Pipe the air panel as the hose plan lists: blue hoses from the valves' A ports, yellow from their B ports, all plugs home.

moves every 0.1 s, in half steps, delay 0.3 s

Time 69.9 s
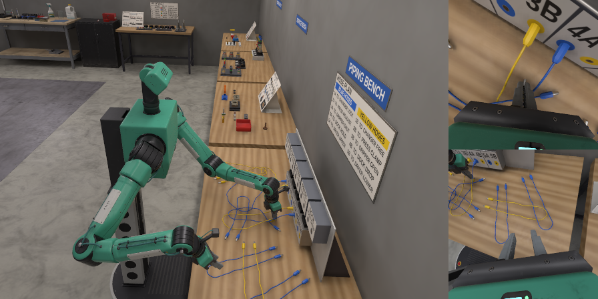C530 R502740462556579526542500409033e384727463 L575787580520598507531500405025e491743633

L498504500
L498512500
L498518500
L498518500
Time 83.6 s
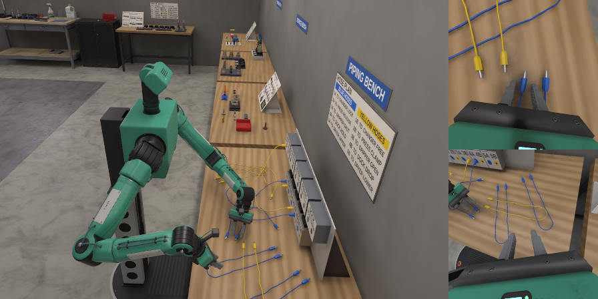C530 R502740462556579526542500409033e384727463 L525791548485591461407500536033e494746654

L498500502500500500467
hold
hold
hold
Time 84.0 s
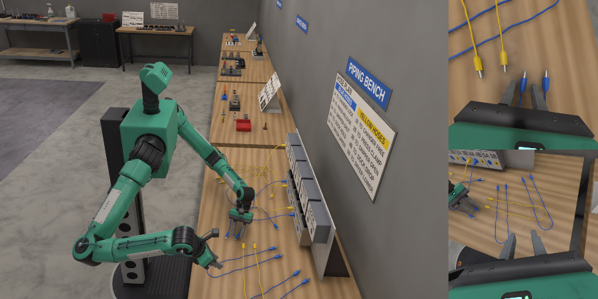C530 R502740462556579526542500409033e385727463 L525791548484591461407500537033e494746653

L498498500
L498482502
L500462506
L504438512500498500500
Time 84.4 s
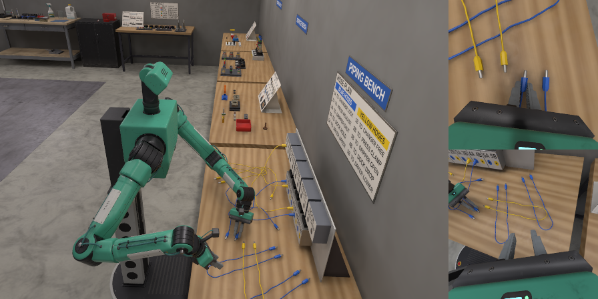C530 R502740462556579526542500409033e385727463 L525791548484591461407500537013e494746653

L508424518500494500500
L521422530500478500500
L535434541500460500500
L543452549500450500500
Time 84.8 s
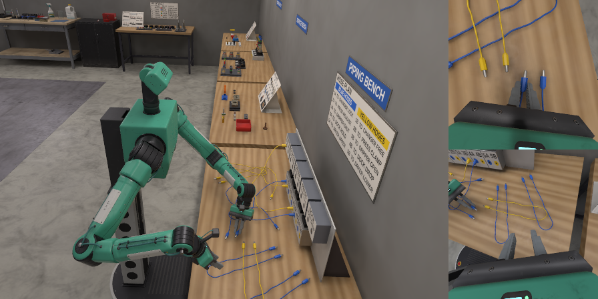C530 R502740462556579526542500409033e384727463 L526780550485591461406500535013e497743656

L545468551500446500500
L545482549500444500500
L545488549500444500500
L545490549500444500500
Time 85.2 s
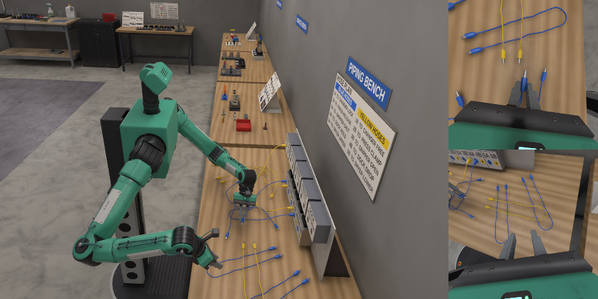C530 R502740462556579526542500409033e384727463 L533770558497591458400500507013e497743664

L545494551500444500500
L547494553500444498500
L547494553500444498500
L545496553500444500500
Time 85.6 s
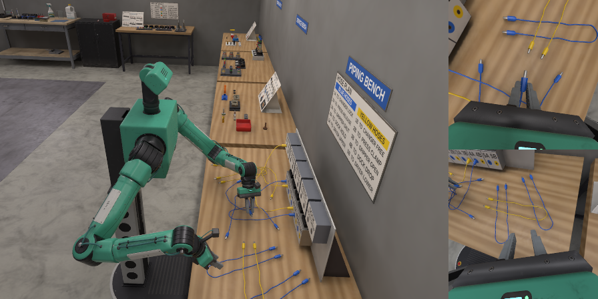C530 R502740462556579526542500409033e384727463 L543767568514591460406499466013e494746669

L543498553500444500500
L543498553500444500500
L543500553500444498500
L543502553502444498500
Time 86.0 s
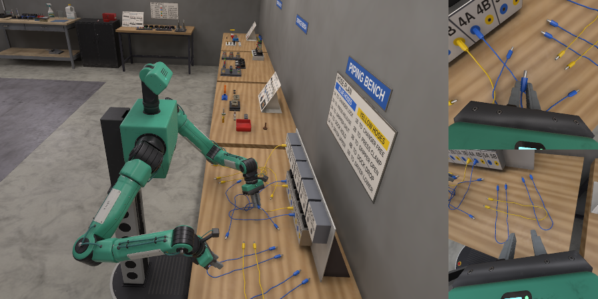C530 R502740462556579526542500409033e384727463 L553767579529591469428499431013e492748672

L543504555502444500500
L543508555500444500500
L547516551500448500500
L561526539500460500500
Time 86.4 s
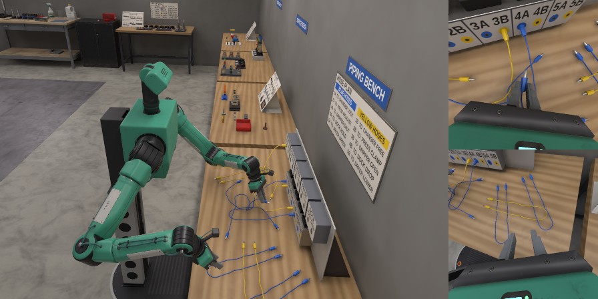C530 R502740462556579526542500409033e384727463 L564768592540591486467500406013e490749671

L574530523500476498500
L572528511500488498500
L560524503
L544516499
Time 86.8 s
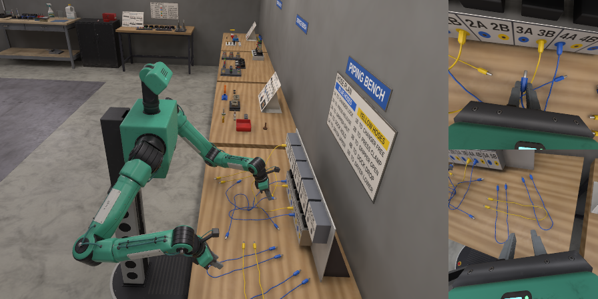C530 R502740462556579526542500409033e384727463 L575772600541591498495500400013e492748666

L530510501
L516504502
hold
hold
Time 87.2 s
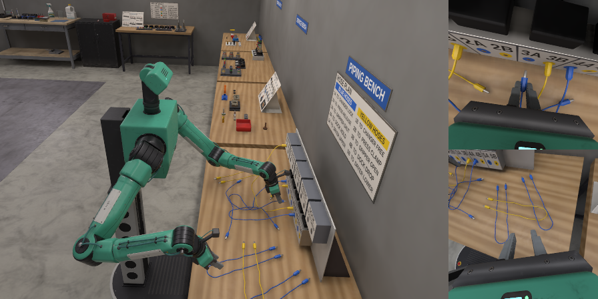C530 R502741462556579526542500409033e384727463 L587777600542591499499500400013e496744663

hold
hold
hold
hold
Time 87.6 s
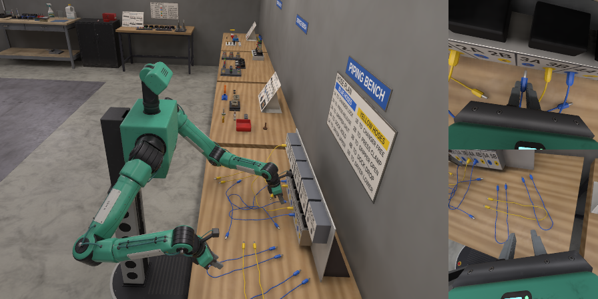C530 R502740462556579526542500409033e384727463 L588778600542591499498500400013e496744662

hold
hold
hold
L502498498
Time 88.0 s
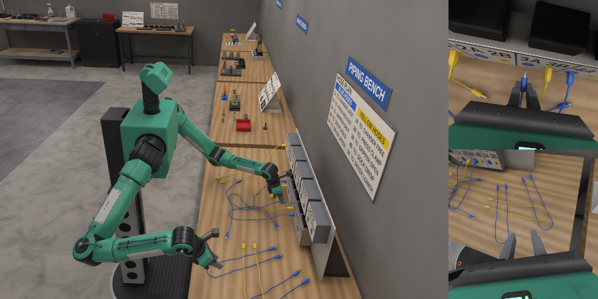C530 R502740462556579526542500409033e384727463 L588778600542591499498500400013e496744662

L506498498
L508498498
L508498502
L508496502
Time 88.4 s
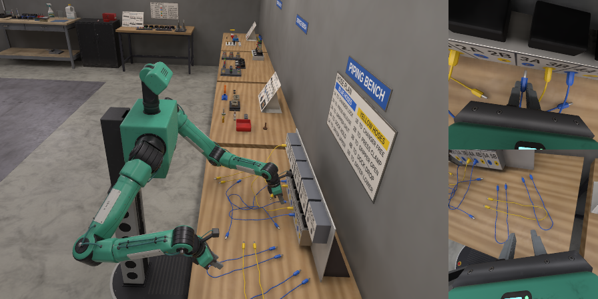C530 R502740462556579526542500409033e384727463 L589778600542591499498500400013e497744662

L510496502
L510498502
L510498502
L508498502
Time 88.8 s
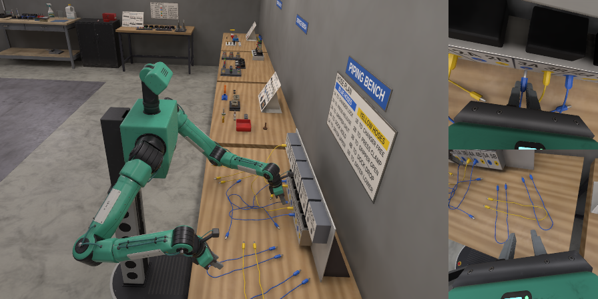C530 R502740462556579526542500409033e384727463 L591778600542591499498500400013e498742660

L508498502
L510498502
L512498502
L514498502
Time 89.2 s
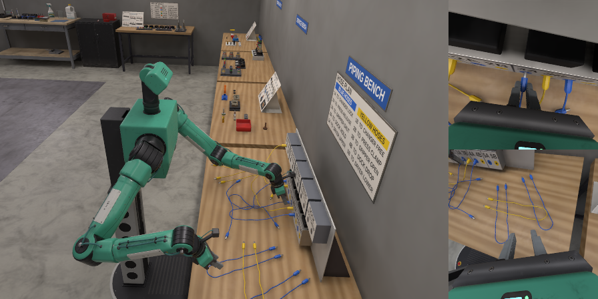C530 R502740462556579526542500409033e384727463 L593778600542591499498500400013e499741660

L514498502
L516498502
L520498502
L520498502
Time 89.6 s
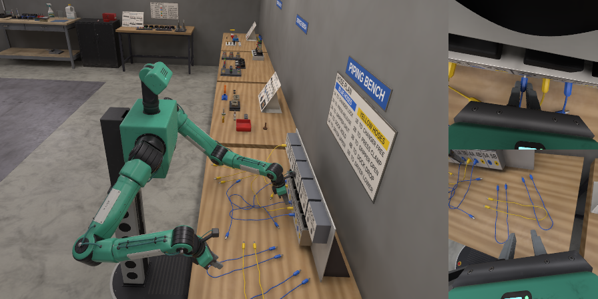C530 R502740462556579526542500409033e384727463 L595778600541591499498500400013e500740658

L500498502500500500500
L500498502500500496500
hold
hold
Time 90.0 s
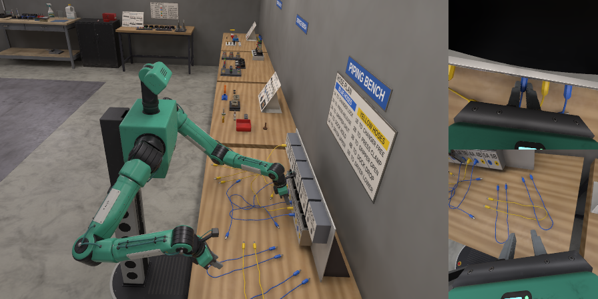C530 R502740462556579526542500409033e385727463 L596778600540592499498500400013e501739657

hold
hold
L498498502500500500500
hold
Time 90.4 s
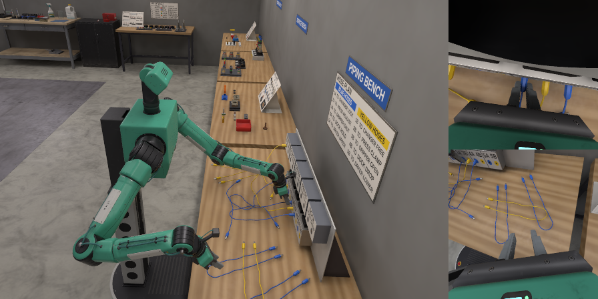C530 R502740462556579526542500409033e385727463 L596778600541591499498500400013e501739658

hold
hold
L498498502500500500520
hold
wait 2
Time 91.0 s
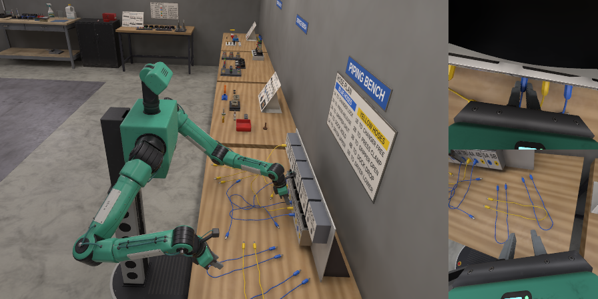C530 R502740462556579526542500409033e384727463 L596778600541591499498500400013e500739658

hold
L490492502500500498500
L478484502
L460474503
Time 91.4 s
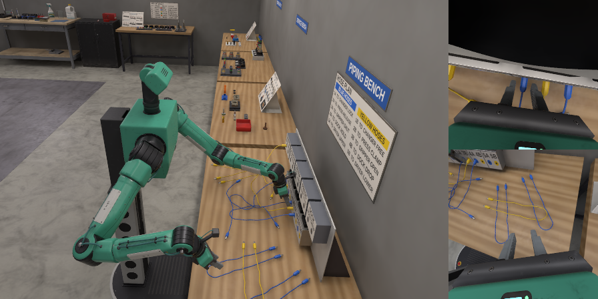C530 R502740462556579526542500409033e384727463 L596778600541591500498500400033e500739658

L444462501500502500500
L430460491500514500500
L418464475500528500500
L415474459500540502500
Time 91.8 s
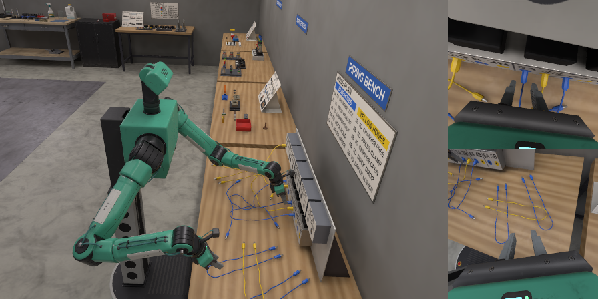C530 R502740462556579526542500409033e384727463 L588773599542591499498500400033e497743661

L421484451500548502500
L427492447500552502500
L427498445500554502500e496502510
L427500447500556502500
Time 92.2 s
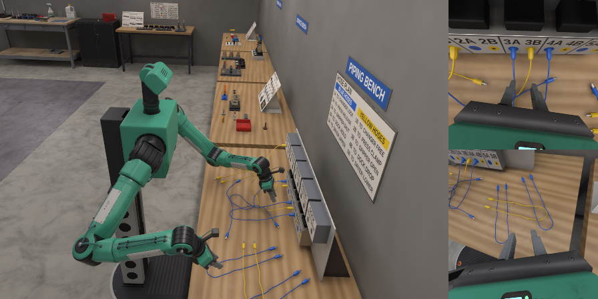C530 R502740462556579526542500409033e384727463 L571767592540591488471500404033e493748666

L425500447500554502500
L425502447502554502500
L425502447502554502500
L425506449500554502500
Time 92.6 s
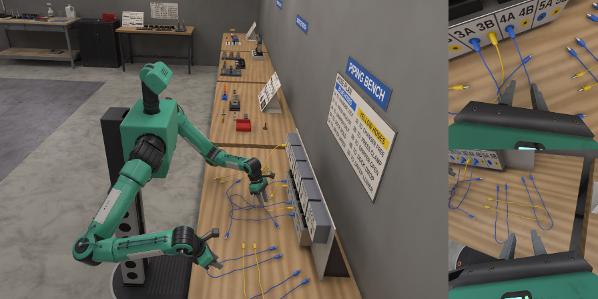C530 R502740462556579526542500409033e384727463 L557767580532591474437500423033e492748668

L425510449500554502500
L425514451502552502500
L425514451502554502500
L425512453500554502500
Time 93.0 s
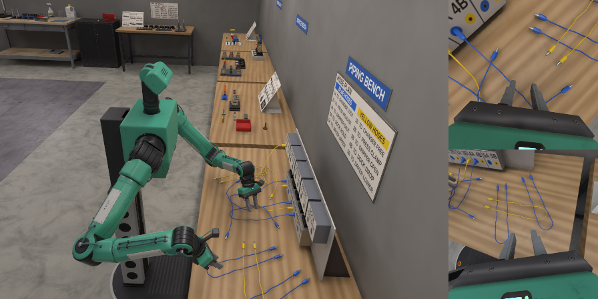C530 R502741462556579526542500409033e384727463 L541769568519592465412501453033e491749666

L427510455500550500500
L431510457500546500500
L439506463502542500500
L449506469502536500500
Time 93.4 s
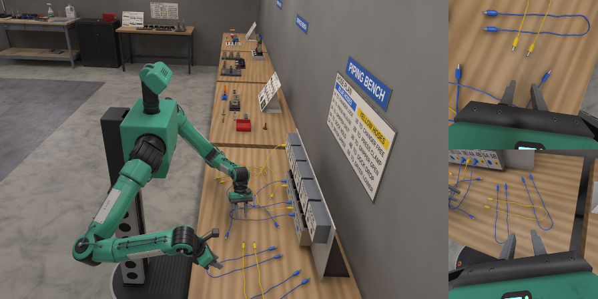C530 R502741462556579526542500409033e384727463 L526772558504592462400500490033e492748662

L460510475500530500500
L468514483500522502500
L478518490500516500500
L486514494500508500500
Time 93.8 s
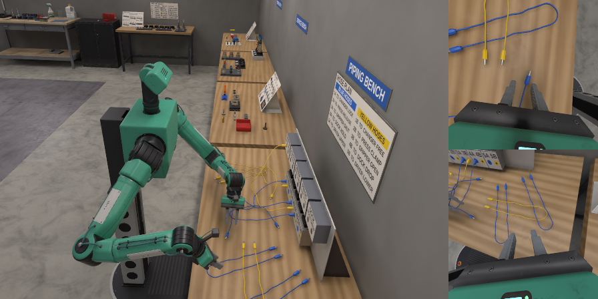C530 R502741462556579526542500409033e384727463 L514775549493593463402500520033e493747657

hold
hold
L500500502
L500510504498502500500
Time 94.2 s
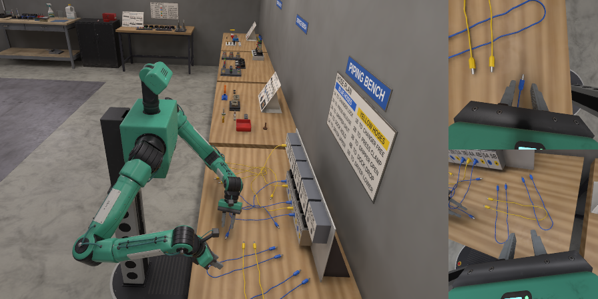C530 R502740462556579526542500409033e384727463 L512777548491593464403500525033e492747655

L500524506
L500536508
L500542508
L500542506500502500500
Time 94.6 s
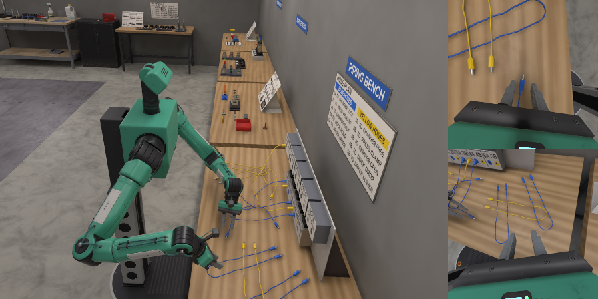C530 R502740462556579526542500409033e384727463 L512780548490593464403500526033e492748656

L500536506
L500528504
L500520504
L500508502
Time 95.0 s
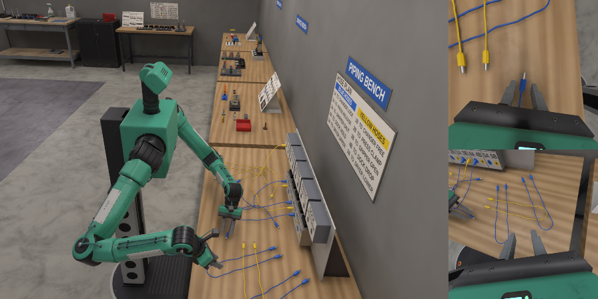C530 R502740462556579526542500409033e384727463 L512789549490593464404500527033e489750657

hold
hold
hold
L500502502500500500467
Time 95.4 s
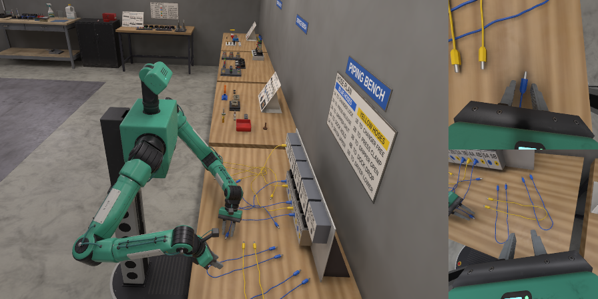C530 R502740462556579526542500409033e384727463 L513791550490593464404500527033e489751657

hold
hold
hold
L496500502
L498486504
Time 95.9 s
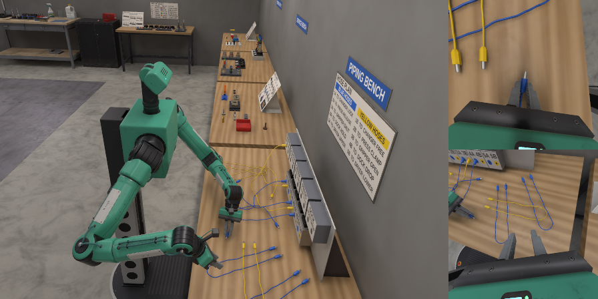C530 R502740462556579526542500409033e385727463 L513791550490593463404500527013e489751657

L498468508
L502442512500498500500
L506426520500496500500
L519422546500484500500
L535430573500472500500
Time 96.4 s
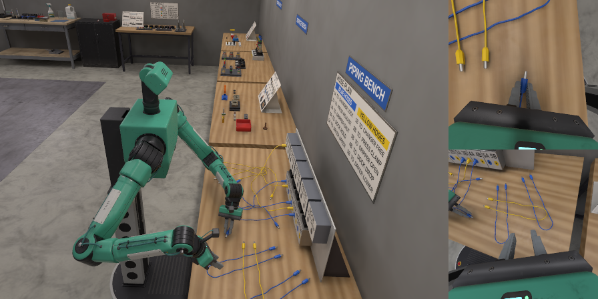C530 R502740462556579526542500409033e385727463 L513783551490593463403500526013e490749658

L548442593500460500500
L554452603500454500500
L556460605500452500500
L558460607500450500500
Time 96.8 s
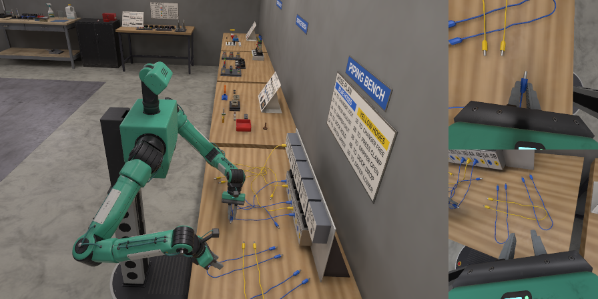C530 R502740462556579526542500409033e384727463 L520770564497593462400500508013e493747669

L556460607500450500500
L556460609500452500500
L556462609502452500500
L556460609502450500500
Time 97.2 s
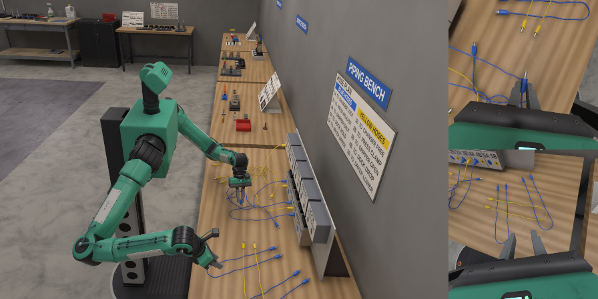C530 R502740462556579526542500409033e384727463 L532762587511592463404500472013e490747685

L556458609500450500500
L556460609500450500500
L554460609500452500500
L554458609500452500500
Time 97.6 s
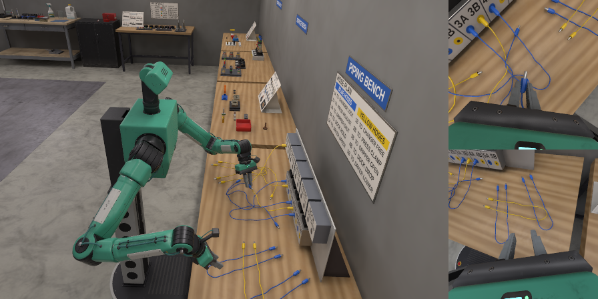C530 R502740462556579526542500409033e384727463 L544754610523593470421500439013e488744698

L554458611500450500500
L554460611502450500500
L554462613502452500500
L554462611500452498500
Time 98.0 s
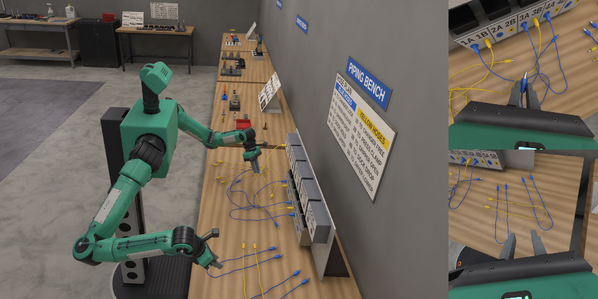C530 R502740462556579526542500409033e384727463 L556745633532593479447499415013e486740707

L554460609500452498500
L556464603500454500500
L567480573502468500500
L577496541502480498500
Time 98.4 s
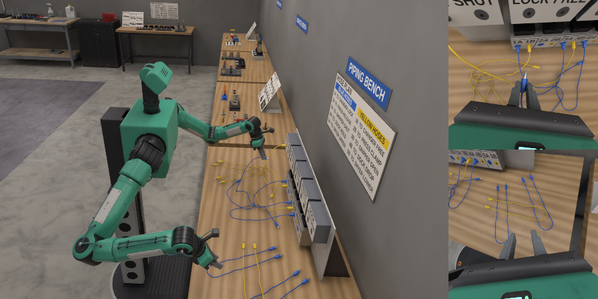C530 R502740462556579526542500409033e384727463 L567737657537593492481499402013e487734714

L574506515
L562510503
L546508499
L530504499
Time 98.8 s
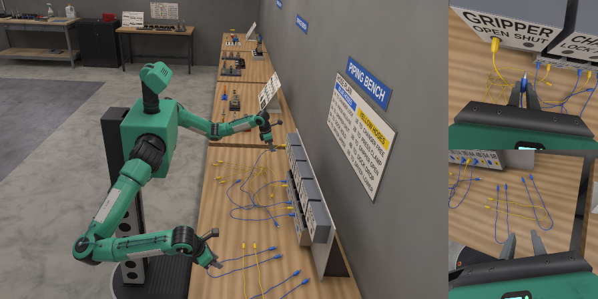C530 R502740462556579526542500409033e384727463 L582735668537593499498500400013e493729712

L514502500
hold
hold
hold
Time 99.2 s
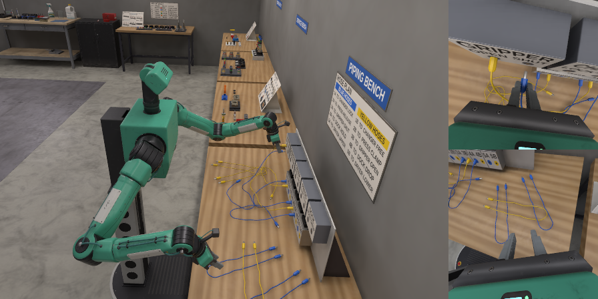C530 R502740462556579526542500409033e384727463 L590737668538593499498500400013e496728709

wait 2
L502498502
L504498500
L506498500
L508498500
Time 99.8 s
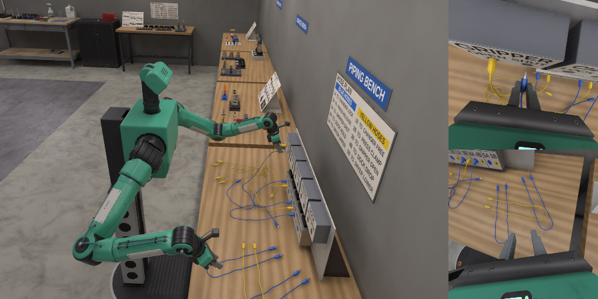C530 R502740462556579526542500409033e384727463 L590737667538592499497500400013e496728709

L510498502
L508498502
L508498502
L508498502
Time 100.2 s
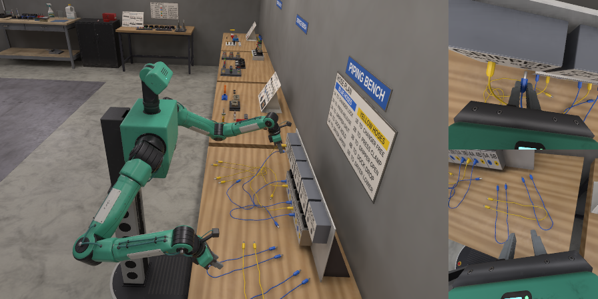C530 R502740462556579526542500409033e384727463 L593737667538592499497500400013e498727707

L508498502
L510500502
L512500502
L512500502
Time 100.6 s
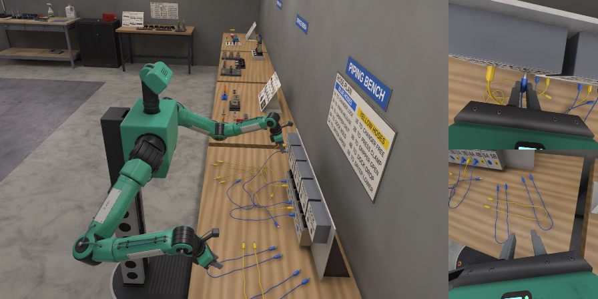C530 R502740462556579526542500409033e384727463 L595737667538593499497500400013e499726706

L512500502
L512500502
L514500502
L518500502
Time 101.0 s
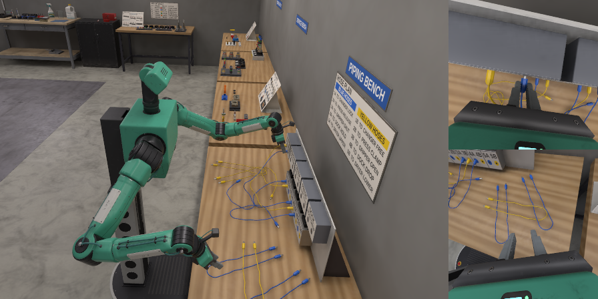C530 R502740462556579526542500409033e384727463 L596737667537593499497500400013e500725705

L520500502
L500500502500500500500
hold
hold
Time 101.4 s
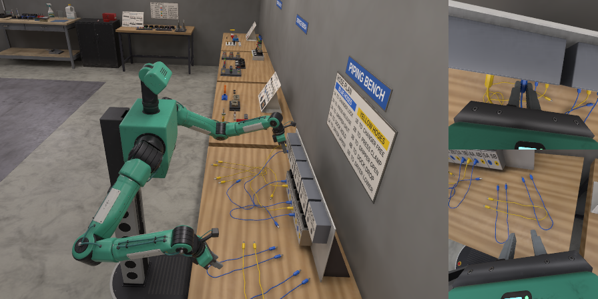C530 R502740462556579526542500409033e385727463 L598737667536593499497500400013e501724704

hold
L502500502500500498500
hold
L498500502500500500500
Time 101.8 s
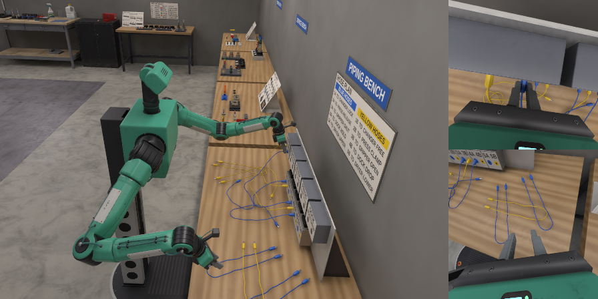C530 R502740462556579526542500409033e385727463 L598737667536593499497500400013e501724704

hold
hold
hold
hold
L498500502500500500520
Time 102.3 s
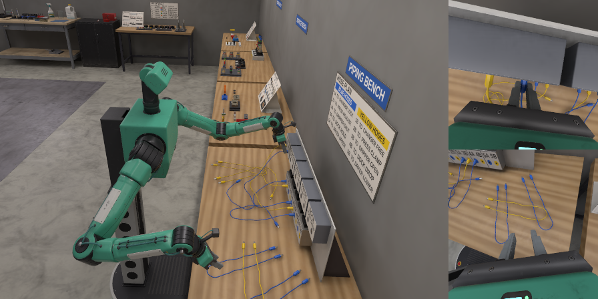C530 R502740462556579526542500409033e384727463 L598737667537593499498500400013e501724704

hold
hold
hold
R502500506 L492492502
R514506514 L480484502498500498500
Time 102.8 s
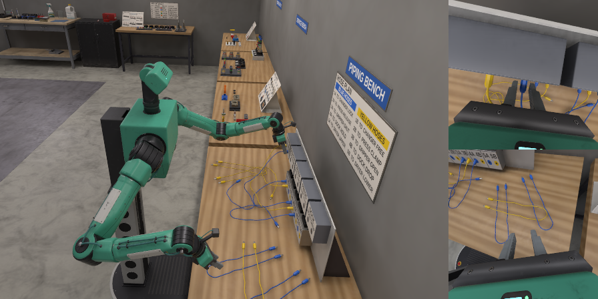C530 R502740462556579526542500409033e384727463 L598737667537593500498500400033e501724704

R530512525498502502500 L464476505
R545520539498502504500 L444468507500500498500
R561526551498502506500 L428468517500502498500
R575534559496504506500 L415478539500506496500
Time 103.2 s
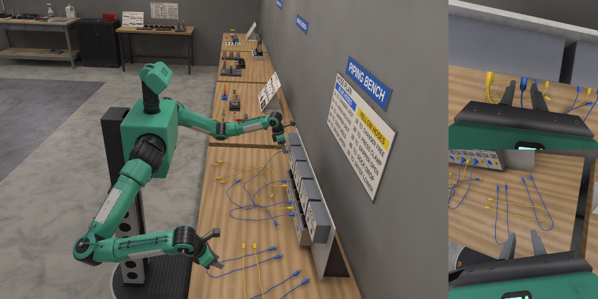C530 R504742464555579526542500409033e387727461 L595735667537593499498500400033e499725707

R583538567496504506500 L407492562500510494500
R587538573496504508500 L405504580498514492500
R585536571496504508500e615476466 L411510583498514492500
R581532565496504506500e614504490 L417512579498514494500
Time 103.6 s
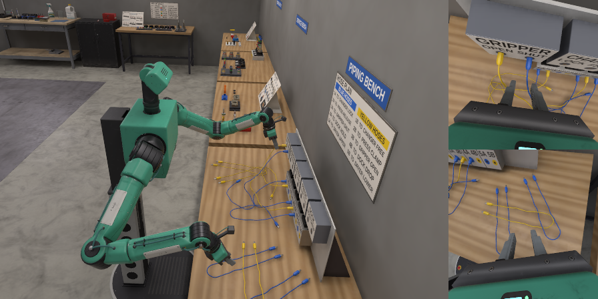C530 R519749475552582523540500408033e402722453 L580730672540592498495500400033e488729718

R577532561498504506500e606550522 L423512571498512494500
R583532565498504506500e613576548 L419512573498512492500
R589532572498504506500e621578562 L413514580498514492500
R589528574496504506500 L413512580498514492500e367478558
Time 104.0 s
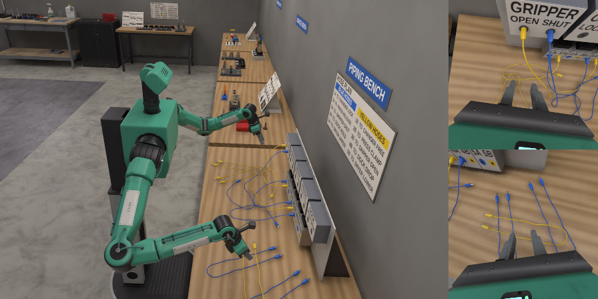C530 R536757489548586519537500407033e424723451 L562732688545589493485500401033e466730736

R583528571496504506500 L415510577498514492500e378518516
R575530561498504506500 L413510578498514492500e382540490
R569536551498504506500 L411512580498514494500e378538482
R555538541498502504500 L409512580498514492500e384530476
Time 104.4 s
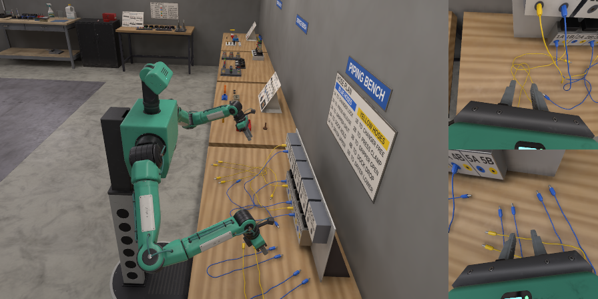C530 R557765506543589515534500406033e448737465 L542734706550585486474500404033e437729746

R543540533498502502500 L409512580498514492500e393532466
R526536520 L417512573498512494500
R516526510500502500500 L427512565498510496500
R506518504 L439510553498508496500
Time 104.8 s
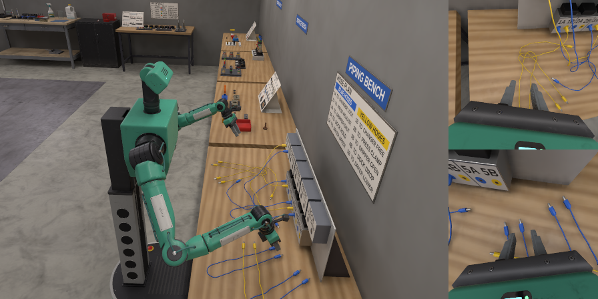C530 R569772514540590514533500405033e462742476 L525737721553582480465500406033e412736741

R502506502500500500500 L449508543498508496500
L461506531498506498500
L470506523498504498500
L482502512
